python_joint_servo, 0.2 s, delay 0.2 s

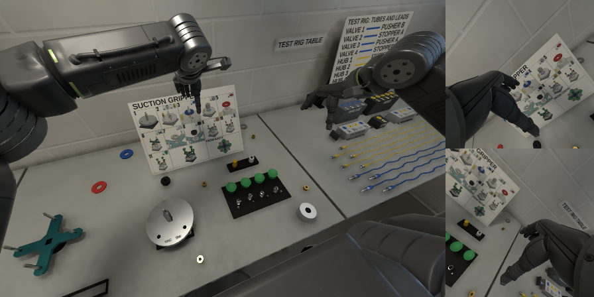R joints -57 79 83 126 84 -81 25, 393 -411 312, 0 0 -100, 100 0 0, 81, tips 13 -10 103, 18 89 104, 3 89 105, -11 90 102, -24 88 86. L joints 110 0 -95 74 75 -81 76, 569 -102 323, 0 0 -100, -100 0 0, 81, tips 13 10 103, 18 -89 104, 3 -90 105, -11 -90 102, -24 -88 86. Torso joints 773. Base. Head -20 47. Camera 127 -30 592, 63 -23 -74, -35 -94 0
right.servo_j([-0.990, 1.379, 1.452, 2.192, 1.474, -1.415, 0.436])
right.gripper.move(0.081)
right.move_thumb(0.013, -0.010, 0.103)
right.move_index(0.018, 0.089, 0.104)
right.move_middle(0.003, 0.089, 0.105)
right.move_ring(-0.011, 0.090, 0.102)
right.move_little(-0.024, 0.088, 0.086)
left.servo_j([1.918, 0.004, -1.653, 1.293, 1.303, -1.413, 1.324])
left.gripper.move(0.081)
left.move_thumb(0.013, 0.010, 0.103)
left.move_index(0.018, -0.089, 0.104)
left.move_middle(0.003, -0.090, 0.105)
left.move_ring(-0.011, -0.090, 0.102)
left.move_little(-0.024, -0.088, 0.086)
torso.move(0.773)
base.move(0.000, 0.000, 0.000)
head.move(-0.356, 0.828)

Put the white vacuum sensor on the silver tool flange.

right.servo_j([-0.987, 1.375, 1.440, 2.196, 1.468, -1.408, 0.436])
left.servo_j([1.912, 0.005, -1.655, 1.297, 1.297, -1.412, 1.328])
torso.move(0.769)
